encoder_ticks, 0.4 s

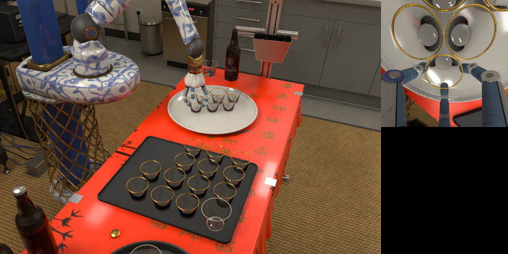R joints -57 55 -38 113 60 35 38, 435 181 62, 0 0 -100, 50 -87 0, 57, tips 0 -44 146, 35 21 146, -21 12 146. Torso joints 576. Base. Camera 913 -1038 865, -30 75 -58, 92 38 1
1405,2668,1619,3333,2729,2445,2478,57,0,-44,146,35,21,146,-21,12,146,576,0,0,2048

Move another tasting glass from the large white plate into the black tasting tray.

1399,2658,1611,3337,2719,2452,2485,42,0,-36,145,24,14,143,-13,8,143,576,0,0,2048
